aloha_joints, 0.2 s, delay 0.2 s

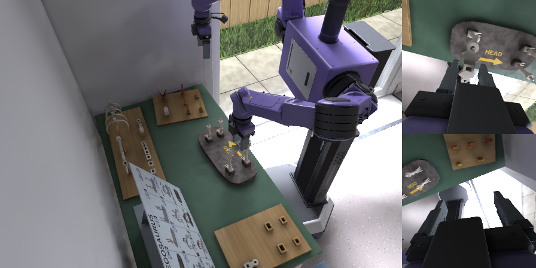R joints 170 -19 -18 115 45 -74 -7, 429 -290 1114, 0 0 -100, 0 -100 0, 94. L joints 129 38 48 125 -52 -73 108, 392 134 963, 0 0 -100, 29 -96 0, 40. Torso joints 769. Base. Camera 661 829 1822, -12 -67 -74, -98 22 -4
[2.250, 0.671, 0.843, 2.189, -0.907, -1.276, 1.892, 0.43, 2.961, -0.336, -0.317, 2.009, 0.782, -1.290, -0.114, 1.00, 0.769, 0.000, 0.000, 0.000]

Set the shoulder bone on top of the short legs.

[2.312, 0.757, 0.845, 2.198, -0.835, -1.367, 1.849, 0.43, 2.959, -0.336, -0.315, 2.010, 0.782, -1.287, -0.115, 1.00, 0.770, 0.000, 0.000, 0.000]
